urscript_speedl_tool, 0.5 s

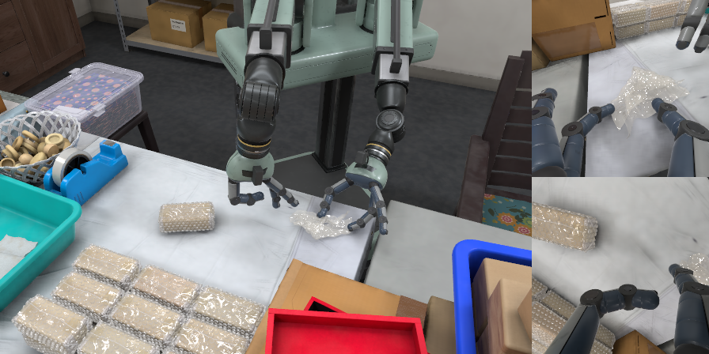R -46 621 623, -14 99 -6, 93 15 34, 44, tips 0 28 105, 12 74 146, -12 104 128. L 163 670 645, -48 46 -75, -78 17 60, 89, tips 0 54 147, 12 -90 139, -12 -15 146. Camera 692, 0 65 76, 100 1 0

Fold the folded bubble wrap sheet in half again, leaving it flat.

speedl(in_tool([-0.002, -0.001, 0.002, 0.00, 0.00, 0.00]), a=5) # right
rq_move(166) # right
set_thumb([0.000, 0.000, 0.000]) # right
set_index([0.000, 0.000, 0.000]) # right
set_middle([0.000, 0.000, 0.000]) # right
speedl(in_tool([0.000, 0.000, 0.000, 0.00, 0.00, 0.00]), a=5) # left
rq_move(58) # left
set_thumb([0.000, 0.021, -0.014]) # left
set_index([0.000, 0.000, 0.000]) # left
set_middle([0.000, 0.000, 0.000]) # left
